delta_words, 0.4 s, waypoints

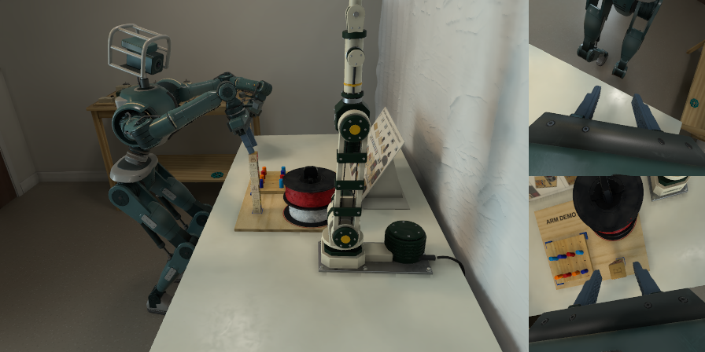R -75 514 1301, 33 94 -5, -12 -1 -99, 56. L -147 633 1897, -56 82 -9, -16 0 99, 56. Base. Camera 786, -3 44 90, 100 6 0

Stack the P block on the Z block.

R left 42 up 36 near 19 tipaway 0 L right 0 B500500500
